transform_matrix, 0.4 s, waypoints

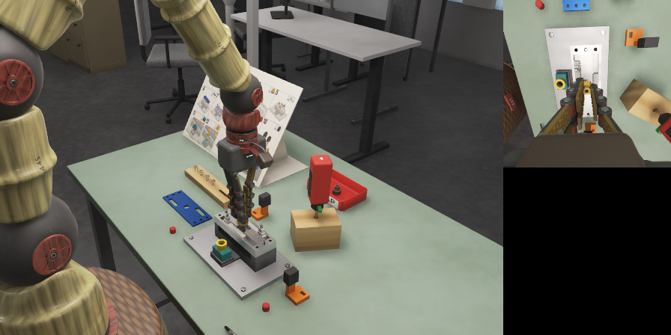R 486 64 116, -1 -1 -100, 99 -13 -1, 11. Camera -100 -562 735, 60 61 -51, 71 -70 0
matrix: 0.127 0.992 -0.007 0.486 0.992 -0.127 -0.005 0.064 -0.006 -0.006 -1.000 0.116; gripper: 0.011

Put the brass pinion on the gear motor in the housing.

matrix: 0.128 0.992 -0.007 0.486 0.992 -0.128 -0.006 0.060 -0.007 -0.006 -1.000 0.112; gripper: 0.007
